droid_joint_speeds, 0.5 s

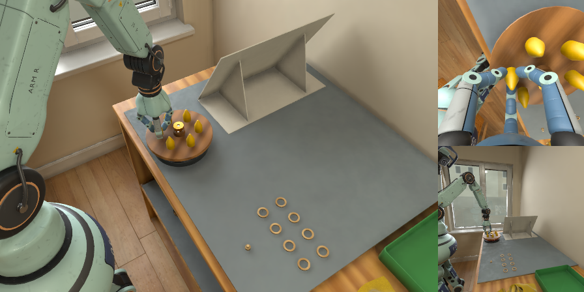R joints -33 35 118 -5 24 85, 359 242 88, 0 0 -100, 67 -74 0, 17, tips 0 -15 146, 14 9 146, -15 9 146. Torso joints 321. Base. Camera 144 -459 844, 33 56 -76, 85 -52 -1

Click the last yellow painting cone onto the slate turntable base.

[0.00, 0.02, -0.01, 0.00, -0.02, 0.00, 0.98, 0.000, 0.000, 0.000, 0.000, 0.000, 0.000, 0.000, 0.000, 0.000, 0.000, 0.000, 0.000, 0.000]
